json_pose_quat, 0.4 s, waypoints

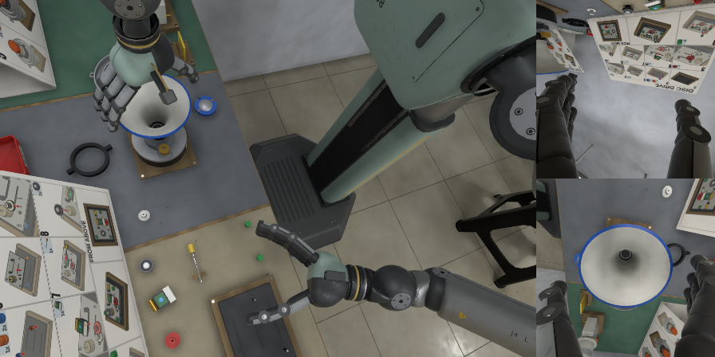R 520 -65 214, 0 0 -100, 97 26 0, 126, tips 0 -85 139, 23 84 141, 0 84 141, -23 84 141. L 431 286 175, 89 -45 -10, 46 89 4, 126, tips 0 76 145, 23 -74 147, 0 -74 147, -23 -74 147. Base. Camera 550 296 766, -30 -26 -92, -92 35 20
{"right": {"position": [0.520, -0.065, 0.214], "rotation": [0.000, -0.609, -0.793, 0.001], "gripper": 0.126, "thumb": [0.000, -0.085, 0.139], "index": [0.023, 0.084, 0.141], "middle": [0.000, 0.084, 0.141], "ring": [-0.023, 0.084, 0.141]}, "left": {"position": [0.431, 0.286, 0.175], "rotation": [0.654, 0.188, 0.719, -0.144], "gripper": 0.126, "thumb": [0.000, 0.076, 0.145], "index": [0.023, -0.074, 0.147], "middle": [0.000, -0.074, 0.147], "ring": [-0.023, -0.074, 0.147]}, "base": [0.000, 0.000, 0.000]}

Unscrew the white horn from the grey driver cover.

{"right": {"position": [0.519, -0.069, 0.177], "thumb": [0.000, -0.085, 0.138], "index": [0.023, 0.083, 0.141], "middle": [0.000, 0.083, 0.141], "ring": [-0.023, 0.083, 0.141]}, "left": {"position": [0.432, 0.286, 0.175]}}
